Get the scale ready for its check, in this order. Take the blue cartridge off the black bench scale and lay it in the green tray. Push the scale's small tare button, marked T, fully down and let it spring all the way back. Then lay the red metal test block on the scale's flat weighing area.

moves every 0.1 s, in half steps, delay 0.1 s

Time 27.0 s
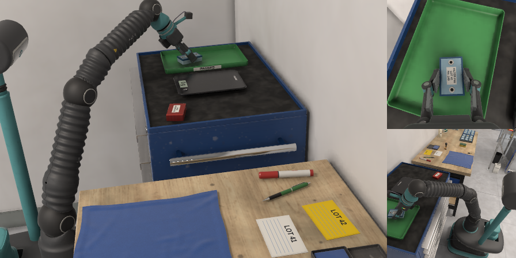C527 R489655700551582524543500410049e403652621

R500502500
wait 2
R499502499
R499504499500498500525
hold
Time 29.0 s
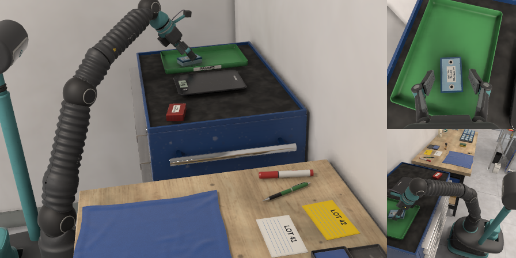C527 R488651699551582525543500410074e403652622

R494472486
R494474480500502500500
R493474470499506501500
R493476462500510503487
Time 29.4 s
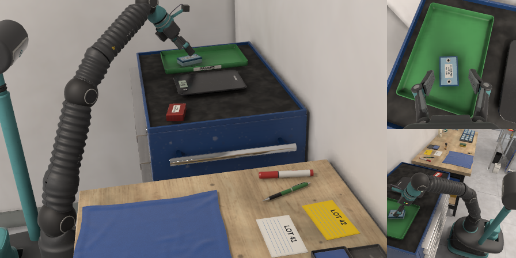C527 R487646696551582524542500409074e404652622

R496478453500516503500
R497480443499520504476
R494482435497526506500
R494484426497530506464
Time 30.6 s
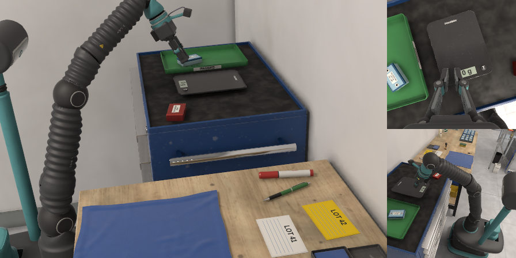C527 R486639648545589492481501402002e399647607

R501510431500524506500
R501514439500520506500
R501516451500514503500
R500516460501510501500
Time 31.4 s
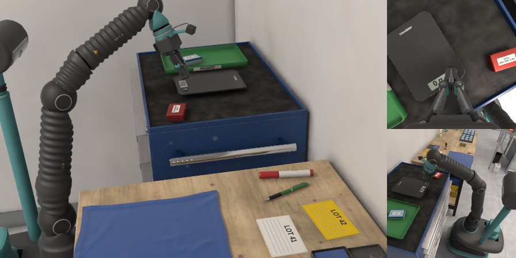C527 R487646627539591484462500407000e392645598

R500516494
R500514497
R500508500
R500504500
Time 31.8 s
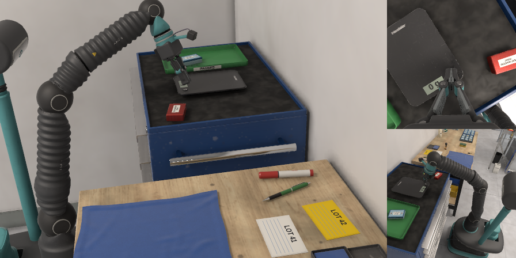C527 R487649626539591484462500407000e390644597

hold
hold
R499500499
hold
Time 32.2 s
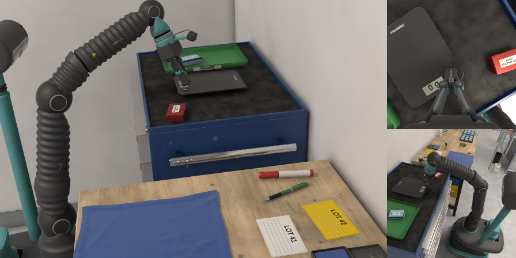C527 R487649626539591484462500407000e390644597

hold
R501506501
R501510501
R500512500
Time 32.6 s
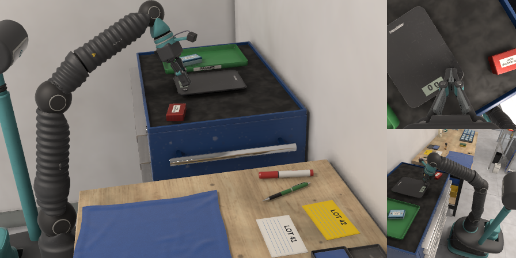C527 R487651627539591484462500407000e389644597

R500512500
R501510499
R500508500
R500506500
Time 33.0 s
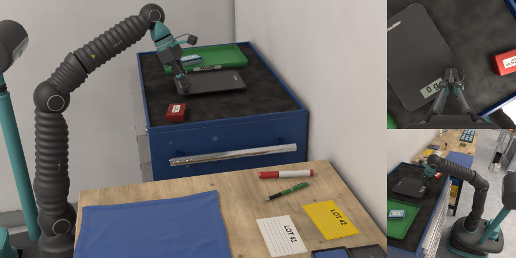C527 R487653626539591484462500407000e388644596

R500506500
R500506500
R500506500
R500506500500500500500
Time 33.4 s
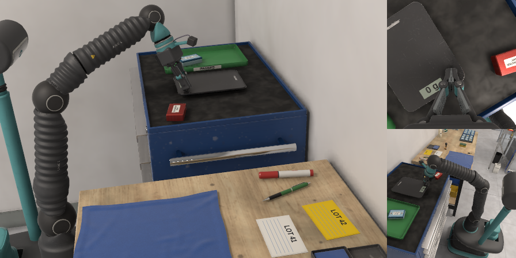C527 R487653626539591484462500407000e388644596

hold
hold
R500508500
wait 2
R501502499
R500494497
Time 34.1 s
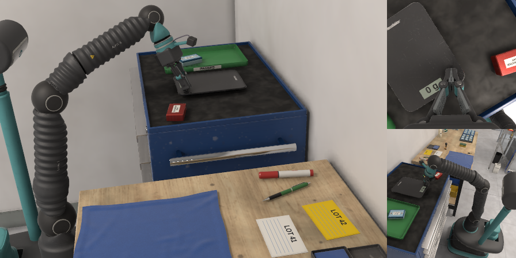C527 R487653626539591484462501407000e388644596

R500484494
R499476490500500500507
R497472486
R496470479500500500528
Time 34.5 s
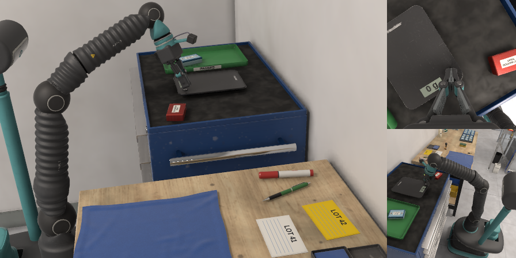C527 R487650625539591484462500407000e389644596

R496474470500498500500
R494476463500496500540
R492480458500492500525
R490484450500490500531
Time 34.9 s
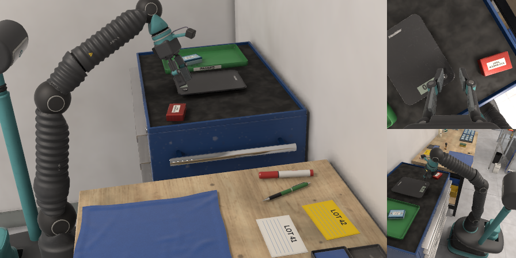C527 R486644618539591486464501407052e388644595

R490490445500486500500
R489496443499484499537
R489502443499482499500
R489504446500482500500
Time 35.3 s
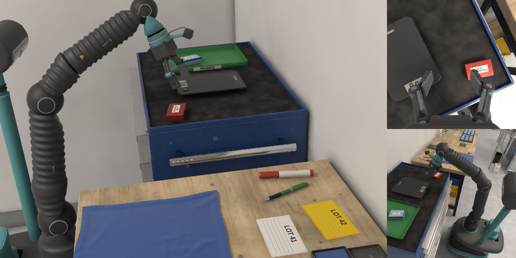C527 R484643607541591490474500403095e382643591

R490510450500484500500
R492514455500484500500
R492518460500488500500
R492520466500492500500
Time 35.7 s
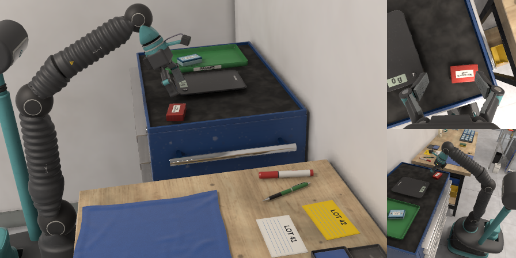C527 R482645597542591495487501401096e376643590

R494522475
R496524479497498500500
R499528487
R497526492500500500500
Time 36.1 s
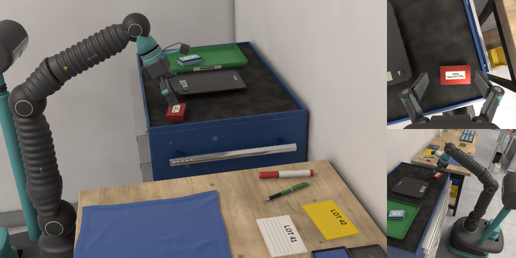C527 R481650591542591496490500401096e371643589

R499526493
R499524496
R499522499
R500520500
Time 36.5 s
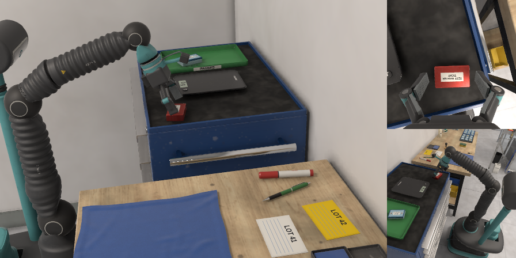C527 R480655590541591496490500401096e369643589

R501518499
R501512499
R500506500
hold
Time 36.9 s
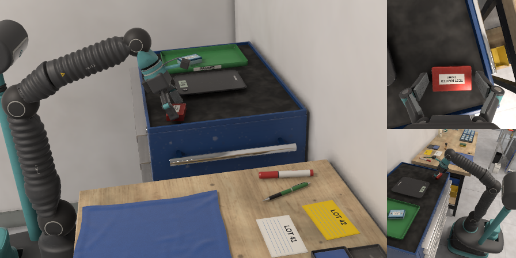C527 R481659590542591496490500401096e368643589

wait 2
R500500500500500500460
R500500500500500500460
R500500500500500500460
hold
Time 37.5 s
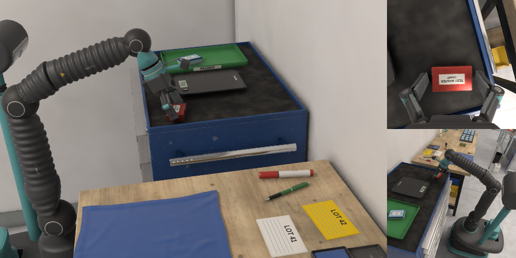C527 R481659590542591496490500401092e367643589

R500500500500500500460
R500500500500500500490
R500500500500500500490
R500500500500500500490
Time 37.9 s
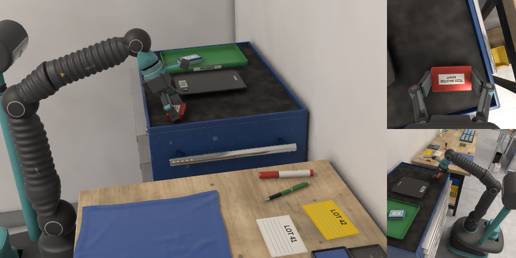C527 R481659590542591496490500401080e367643589

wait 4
R500498500
R500494500
R500488500
R501482501
R501478504
R503474506
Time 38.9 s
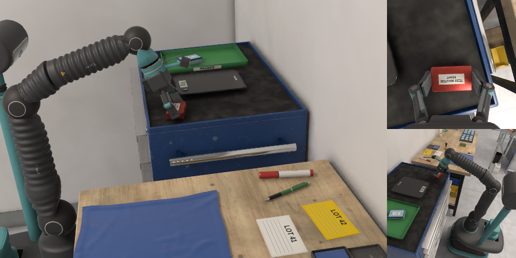C527 R481656591542591496490500401080e369643589

R503472508
R507474513
R510476518
R514476523
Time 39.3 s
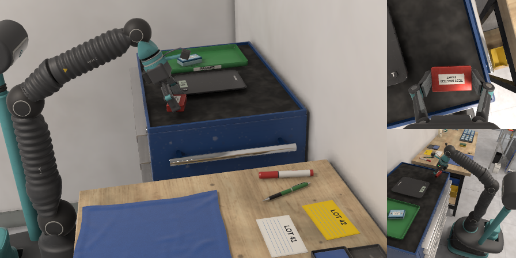C527 R482651593542591496490500401080e373643589

R517476531
R521478535
R523480542
R528484548
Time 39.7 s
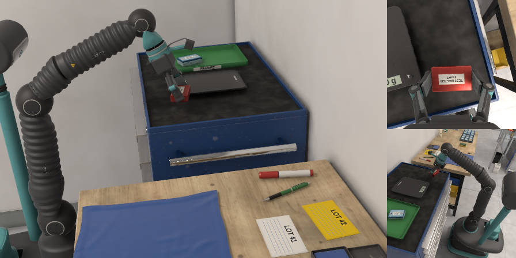C527 R486646600541591496489500401080e381643591

R531488554500496500500
R533492558500494500500
R533494561501490499500
R535496564501486499500
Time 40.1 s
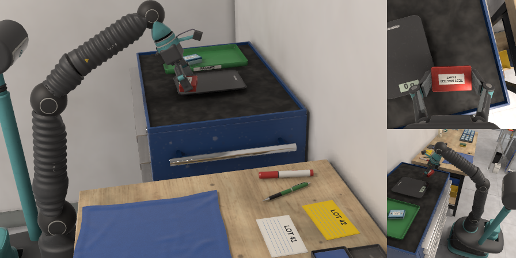C527 R492644612541591497492500400080e391644594

R535500566500484500500
R535504566500484500500
R534506562501484499500
R533508558501484499500
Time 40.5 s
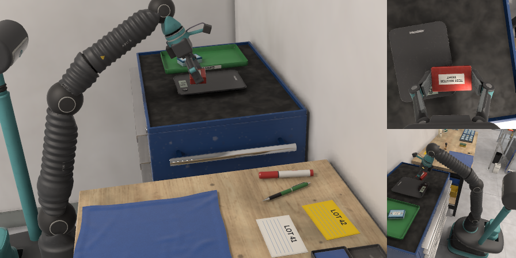C527 R498644624542591501502500400080e399646598

R528510554500488500500
R524512550500490500500
R521514541
R521516535503496500500
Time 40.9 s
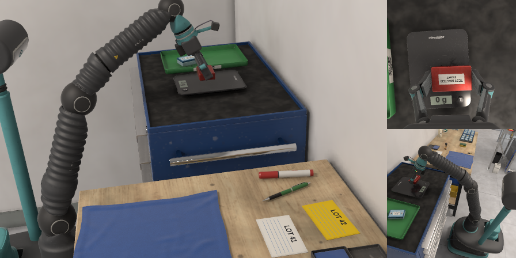C527 R505647637542591505512500401080e408649604

R517516528
R511518523
R507516516
R506514511
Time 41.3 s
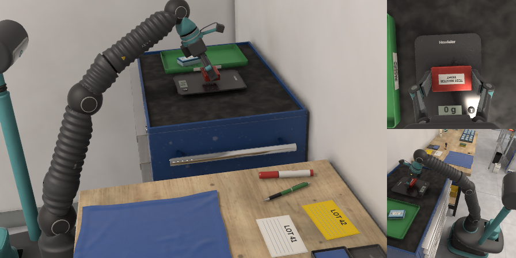C527 R508651643541591506513501401080e410650606

R503512506
R503512503
R503508500
hold
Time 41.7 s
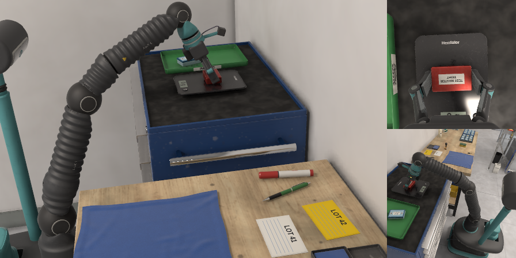C527 R509654644541591506513501401080e410650605

R500500500
hold
hold
R500500500500500500517
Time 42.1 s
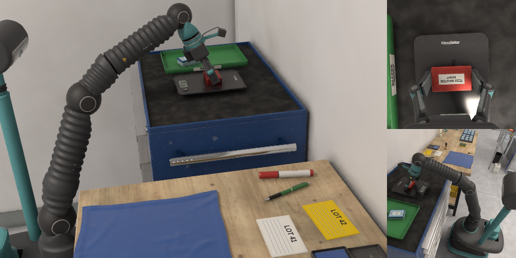C527 R509654644541591506513501401080e410650605

hold
hold
hold
hold
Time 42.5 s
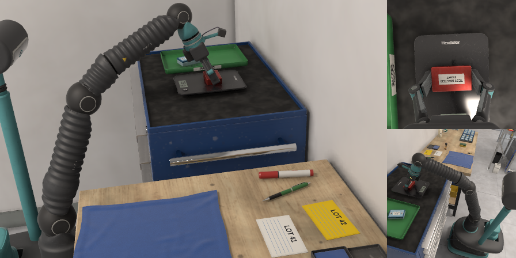C527 R509654644541591506513501401081e410650606

hold
R499500499
R497496497
R496490499
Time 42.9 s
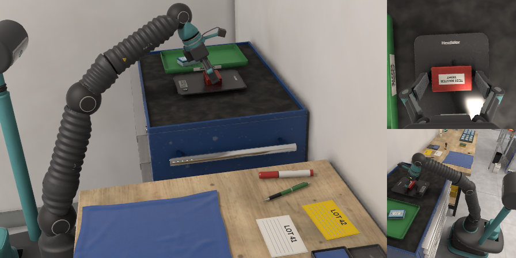C527 R509654644541591506513501401096e409650605

R490480499
R486472497499500499500
R480462497
R475460497500500497500
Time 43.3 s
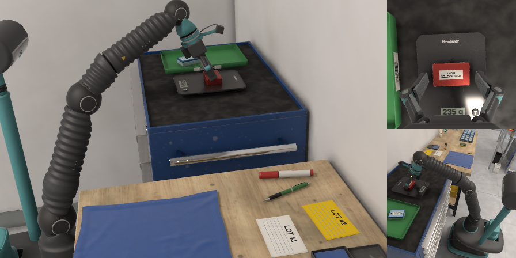C527 R507649643542591506513500401096e410650606

R469456497501500496500
R465452496501500496500
R462454496500500494500
R458454494500500492500
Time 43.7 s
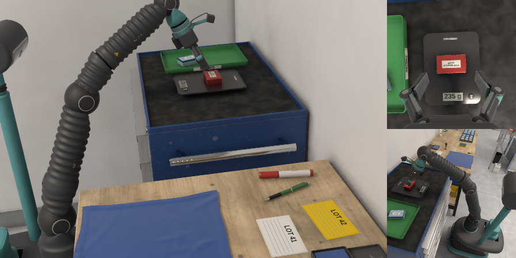C527 R501641643544589506513501401096e408650606

R455454494501500490500
R458460494501500493500
R460466494501500493500
R465472496501500493500
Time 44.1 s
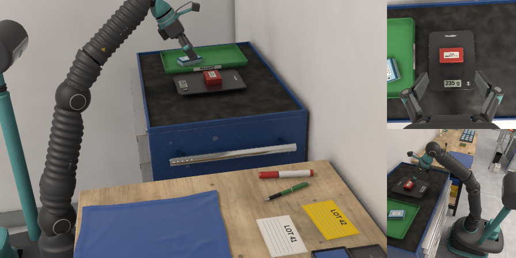C527 R491631641550586507513500401096e400647603

R473478496500500494500
R484486499500500497500
R493494499
hold
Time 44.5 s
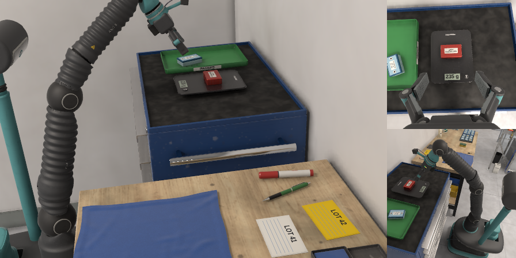C527 R486627641553584507513500401096e396646602

hold
hold
hold
hold
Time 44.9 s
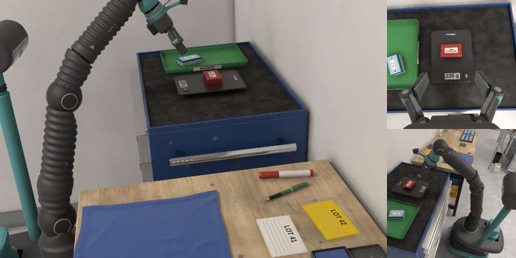C527 R486627641553584508513500401096e396646602

hold
hold
hold
hold
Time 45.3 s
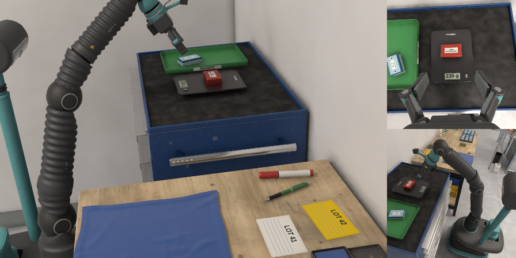C527 R486627641553584508513500401096e396646602

done
